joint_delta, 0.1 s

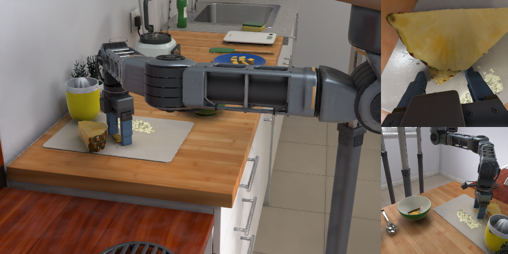R joints 38 90 98 64 86 83 77, 564 -634 16, 0 0 -100, 2 -100 0, 73. Torso joints 318. Camera 1098 613 648, -47 -78 -41, -85 52 0

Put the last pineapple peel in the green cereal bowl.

R501500500498499501501497
